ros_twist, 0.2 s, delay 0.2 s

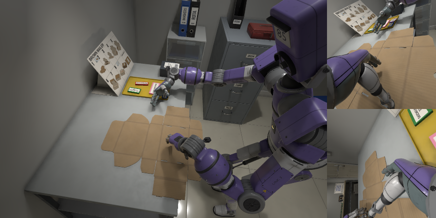R 606 -191 95, -14 99 0, 80 12 -58, 96, tips 15 -12 123, 21 106 124, 4 106 125, -13 107 122. L 467 105 50, -10 -10 -99, -66 75 -2, 96, tips 15 12 123, 21 -106 124, 4 -106 125, -13 -107 122. Base. Camera 519 595 805, 6 -70 -71, -99 -12 4

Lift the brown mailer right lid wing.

right_twist: {linear: {x: 0.006, y: -0.002, z: 0.001}, angular: {x: 0.03, y: 0.03, z: -0.01}}
right_gripper: {position: 0.096}
right_thumb: {thumb_x: 0.000, thumb_y: 0.000, thumb_z: 0.000}
right_index: {index_x: 0.000, index_y: 0.000, index_z: 0.000}
right_middle: {middle_x: 0.000, middle_y: 0.000, middle_z: 0.000}
right_ring: {ring_x: 0.000, ring_y: 0.000, ring_z: 0.000}
left_twist: {linear: {x: -0.006, y: -0.010, z: -0.003}, angular: {x: 0.04, y: -0.04, z: -0.06}}
left_gripper: {position: 0.096}
left_thumb: {thumb_x: 0.000, thumb_y: 0.000, thumb_z: 0.000}
left_index: {index_x: 0.000, index_y: 0.000, index_z: 0.000}
left_middle: {middle_x: 0.000, middle_y: 0.000, middle_z: 0.000}
left_ring: {ring_x: 0.000, ring_y: 0.000, ring_z: 0.000}
cmd_vel: {linear: {x: 0.000, y: 0.000}, angular: {z: 0.00}}
